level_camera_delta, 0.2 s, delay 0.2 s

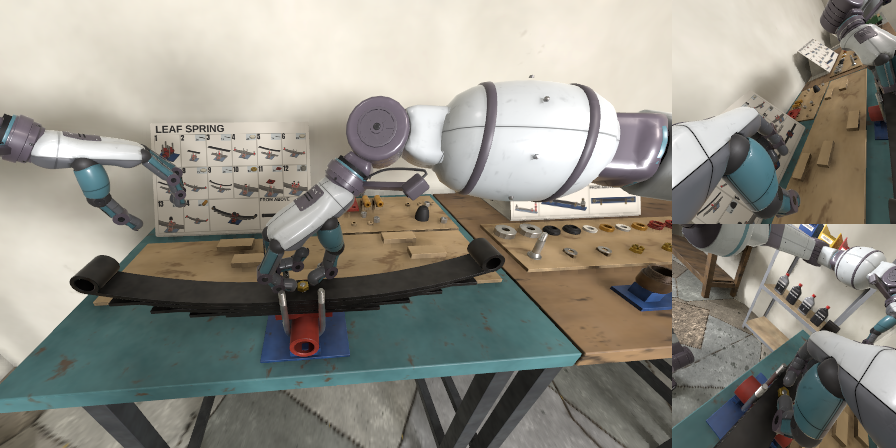R -54 294 301, -6 100 -3, -92 -7 -38, 6, tips 24 39 133, 26 77 136, 8 54 93. L -335 223 426, 19 97 18, -69 26 -68, 57, tips 21 -19 153, 30 -97 155, 6 -96 155. Base. Head -4 31. Camera 392, 0 52 86, 100 0 0

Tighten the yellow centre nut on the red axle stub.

R500500500500500500497t500502500i500496500m500500500 L500500500500500500499t500500500i500500500m500500500 B500500500
